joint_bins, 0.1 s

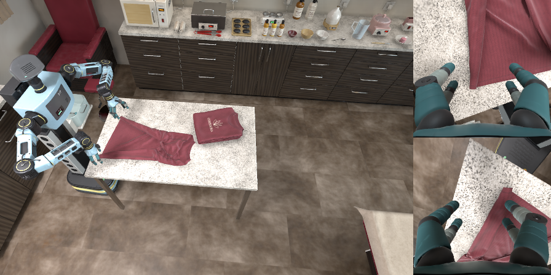R joints 87 68 -95 128 -97 83 120, 383 -231 129, 3 2 -100, -49 87 0, 77, tips 19 -47 131, 19 47 131, -19 46 132, -19 -46 131. L joints 54 53 -60 133 -122 92 -37, 417 141 152, 32 -11 -94, -30 -95 1, 92, tips 19 54 131, 19 -54 131, -19 -54 131, -19 53 131. Torso joints 702. Base. Camera 1197 -912 1540, -8 56 -83, 99 15 1

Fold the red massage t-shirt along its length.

124 123 126 129 122 126 145 167 128 125 127 128 134 128 128 134 128 128 123 127 125 130 126 123 132 128 124 190 128 127 128 128 129 128 128 129 128 128 126 128 128 128 128 128
